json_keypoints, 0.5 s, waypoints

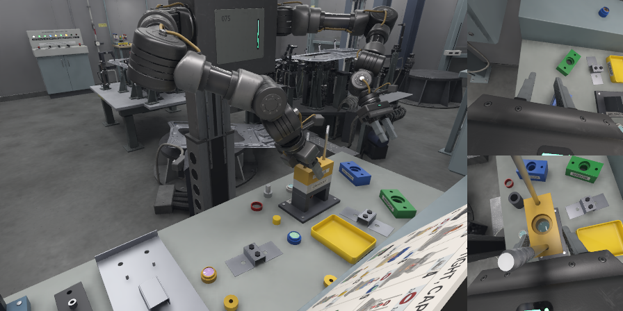R 532 -99 134, 2 59 -81, 100 -4 0, 66. L 583 242 156, 69 -13 -71, -18 -98 0, 37. Base. Camera 953 -681 528, -71 54 -45, 61 79 -2
{"right": {"points": [529.5, -169.1, 231.2, 489.0, -97.1, 134.1, 574.9, -100.3, 134.0]}, "left": {"points": [499.9, 256.8, 241.1, 578.1, 213.6, 156.0, 588.2, 269.8, 156.0]}, "base": [0.0, 0.0, 0.000]}

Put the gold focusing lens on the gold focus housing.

{"right": {"points": [534.9, -211.1, 261.3, 501.4, -139.4, 164.1, 573.3, -142.1, 164.0]}, "left": {"points": [499.9, 257.0, 241.1, 577.8, 213.6, 155.9, 588.2, 269.8, 156.0]}, "base": [0.5, 0.0, 0.001]}
